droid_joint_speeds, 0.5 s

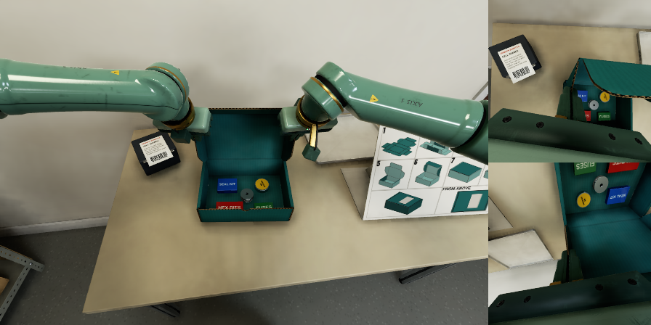R joints 82 34 -82 103 -152 93 33, 556 -125 214, 45 7 -89, -14 99 1, 2. L joints 101 33 -107 103 86 -75 93, 553 122 214, 45 -7 -89, -13 -99 1, 2. Torso joints 356. Base. Head 0 50. Camera 137 1 608, 64 0 -77, 0 -100 0

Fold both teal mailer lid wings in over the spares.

[0.23, -0.24, -0.30, -0.12, -0.08, 0.21, 0.60, 1.00, 0.07, -0.28, -0.10, -0.13, 0.14, -0.30, 0.73, 1.00, 0.002, 0.000, 0.000, 0.000, 0.00, 0.00]
